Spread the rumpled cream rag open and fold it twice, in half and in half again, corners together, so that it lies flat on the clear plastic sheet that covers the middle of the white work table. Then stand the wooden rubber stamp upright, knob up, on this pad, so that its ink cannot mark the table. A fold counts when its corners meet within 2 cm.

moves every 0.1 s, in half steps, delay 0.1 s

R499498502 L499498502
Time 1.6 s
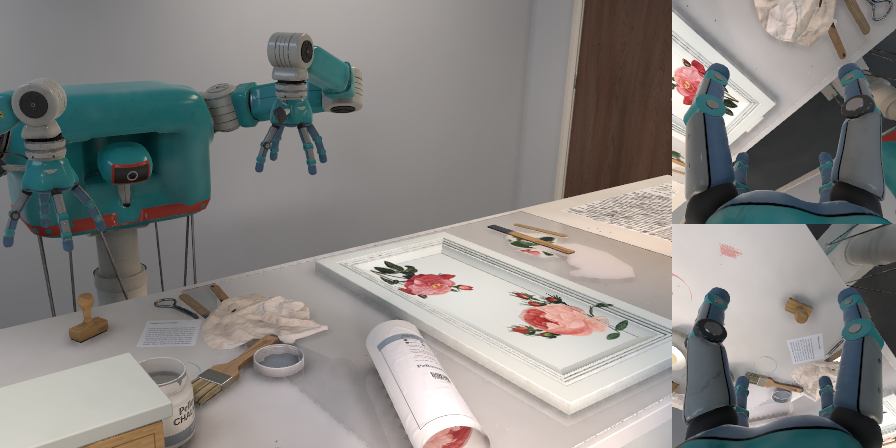C518 R389597516500600500581500558126t500427623i572500623m500572623r428500623e319563515 L482581580500600500419500442126t500573623i573500623m500427623r427500623e507553644

R506498508500502500500 L500500497500498500500
R518502515501506498500e513484500 L502506488497494500500e498496496
R529506521500510497500 L507514480497490500500e497492497
R535508527500512497500e528496500 L509518476497488500500e495488496
R541512532501514498500 L509520474496486502500e495488493
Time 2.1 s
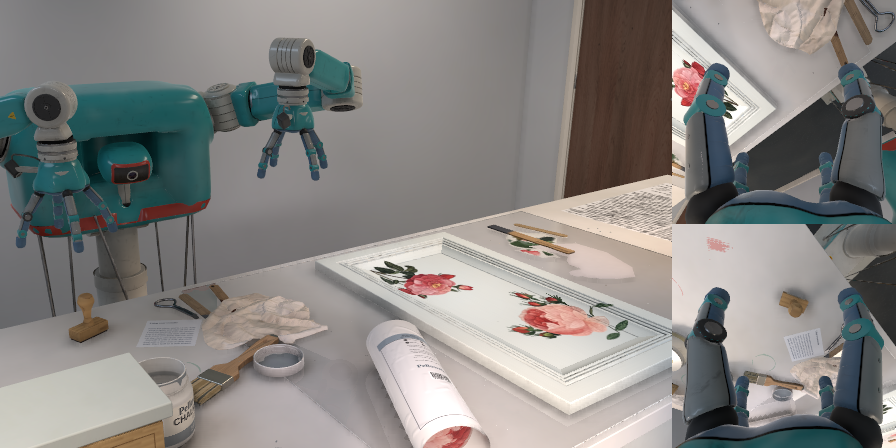C518 R394598519501600500584499554126t500427623i572500623m500572623r428500623e322562515 L483584577499600499422499437126t500573623i573500623m500427623r427500623e506552643

R547512537500516497500 L510520469496484502500
R553514539501518496500 L510526466496482502500
R558514540501518496500 L509530461496482502500
R561516543501520496500 L510530456496480502500
R564518548501520496500 L509530455494480501500
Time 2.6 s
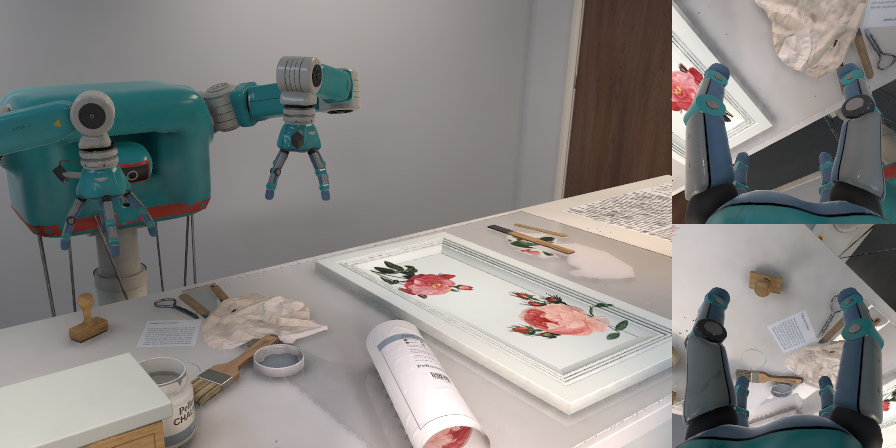C518 R408603529504600500592496539126t500427623i572500623m500572623r428500623e335564516 L486592567498600496433495426126t500573623i573500623m500427623r427500623e505553639

R566518549501520496500 L509530455494480501500
R567518548501522496500 L510532456494478501500
R570518548501522496500 L511534455494478501500
R568518549501522496500 L513534453496478502500
R567518548501522496500 L513532456495478503500
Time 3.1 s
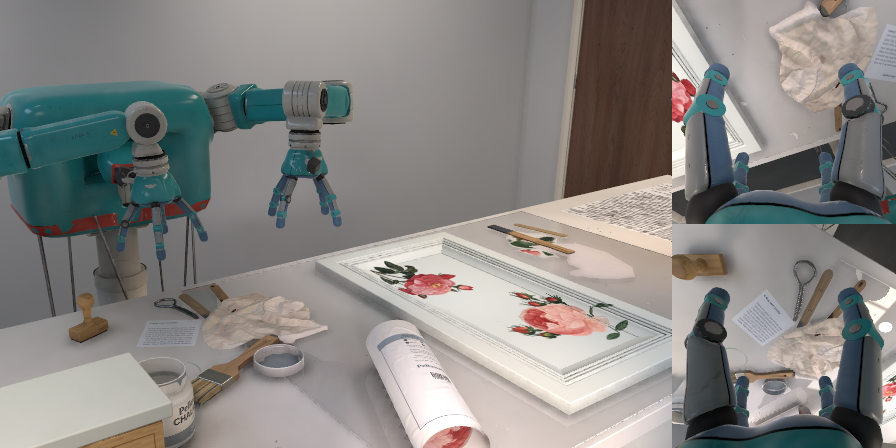C518 R428609542507600500598493519126t500427623i572500623m500572623r428500623e353567521 L489602554498600491450491414126t500573623i573500623m500427623r427500623e501558631

R566520549501520496500 L512532458493480502500
R563520547501520496500 L510530459494480501500
R561516545501520496500e553502539 L510528459494480501500
R556514542501518496500 L511528462494482501500
R552516541501518496500 L509528464497482500500
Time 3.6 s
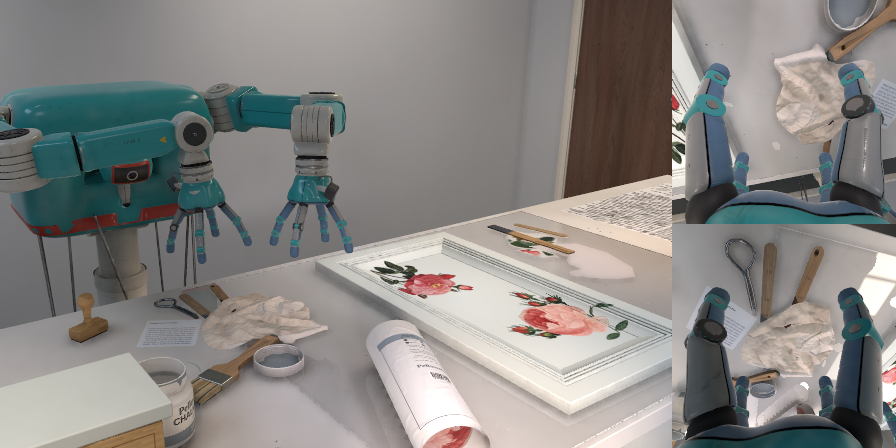C518 R446615554511599499599489499126t500427623i572500623m500572623r428500623e370569531 L493611541498599486468486406126t500573623i573500623m500427623r427500623e495563622

R547514537501516496500 L508526468497484500500
R543510533500514497500 L506522471494486501500
R535508529500512497500 L506518477497488500500
R531506526500510497500 L504512480497490500500
R520504517500506497500 L502506486497494500500
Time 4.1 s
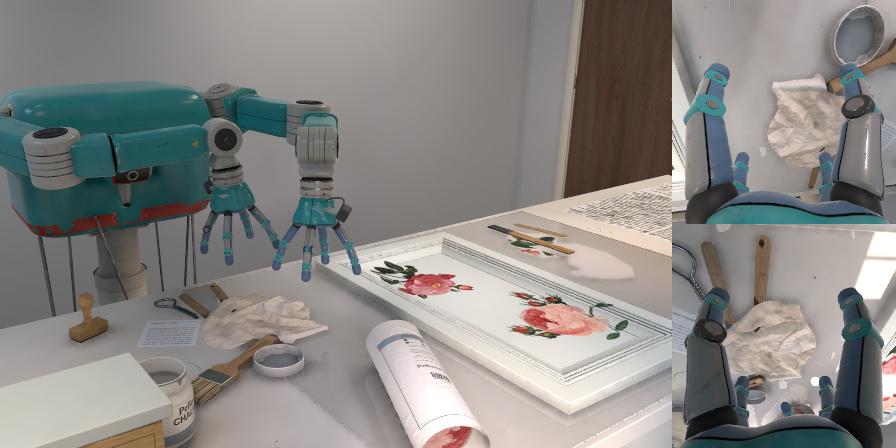C518 R458619563513599498598487485126t500427623i572500623m500572623r428500623e381571542 L495618533499599483481484403126t500573623i573500623m500427623r427500623e488567615

hold
hold
hold
hold
hold
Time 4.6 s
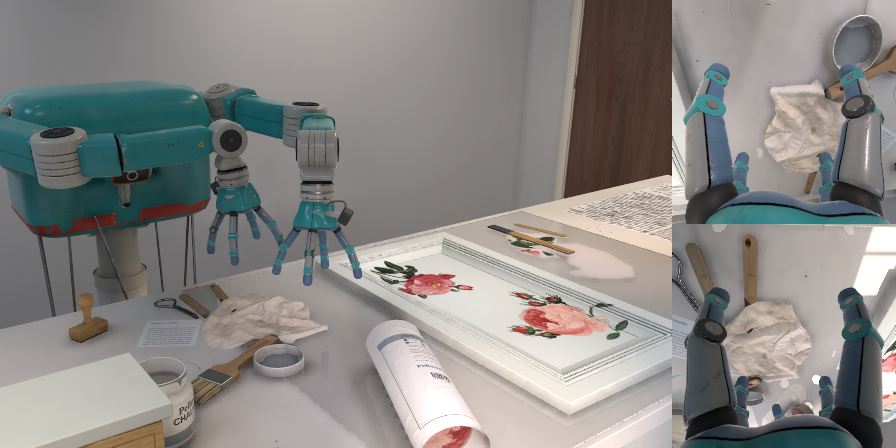C518 R460619564514599498598486484126t500427623i572500623m500572623r428500623e383571545 L496619532499598482483483403126t500573623i573500623m500427623r427500623e487568613

R499496502 L499494502
R499494502 L497494503
hold
hold
R499498502t500501500i499500500m500499500r501500500 L499498502t500499500i499500500m500501500r501500500
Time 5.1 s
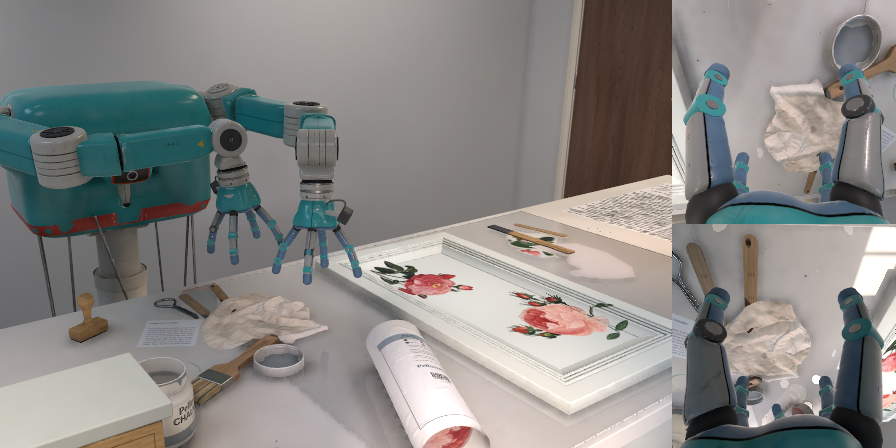C518 R460619564514599498598486484126t500427623i572500623m500572623r428500623e383571545 L495619532499598482483483403126t500573623i573500623m500427623r427500623e487568613

R500506503t500509500i491500500m500491500r509500500 L497506500t500491500i491500500m500509500r509500500
R502516501t500512500i488500500m500488500r512500500 L497514500t500488500i488500500m500512500r512500500
R504524498499500502500t500511500i489500500m500489500r511500500 L497522500503500500500t500489500i489500500m500511500r511500500
R505530497t500508499i490500499m500490499r510500499 L496528499t500492500i489500500m500511500r511500500
R504532495502500501500t500506500i489500500m500489500r511500500 L496532499504500501500t500494500i489500500m500511500r511500500
